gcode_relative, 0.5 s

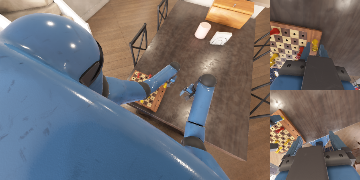R 532 -11 206, 0 0 -100, 0 -100 0, 94. L 600 186 77, 0 0 -100, 29 -96 0, 33. Camera 76 44 911, 32 31 -89, 69 -72 0

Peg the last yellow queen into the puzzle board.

T2 G91 G1 X-0.8 Y-0.1 Z-9.6
